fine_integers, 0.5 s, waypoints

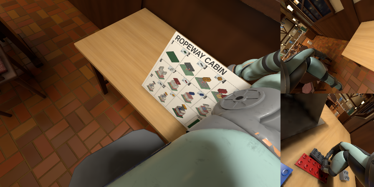R 258 -605 722, 0 0 -100, 96 26 0, 0, tips 15 30 91, 16 44 92, 5 36 62. L 468 3 1179, 0 0 -100, -100 0 0, 81, tips 13 10 103, 18 -89 104, 3 -90 105. Base. Head -30 55. Camera 155 -38 1278, 32 -29 -90, -49 -87 10
25760,-60499,72164,19061,24971,-32,0,1455,3003,9082,1615,4358,9166,483,3616,6219,46757,313,117885,-22208,22191,4,8060,1273,1032,10331,1782,-8904,10426,342,-8953,10525,0,0,0,-5242,9599

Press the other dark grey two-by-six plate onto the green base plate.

26165,-60702,71984,19023,24980,-7,2716,1296,1108,9144,1342,6646,9095,475,3627,6242,46767,272,117873,-22219,22214,23,8060,1273,1032,10331,1782,-8904,10426,342,-8953,10525,13,2,5,-5219,9586
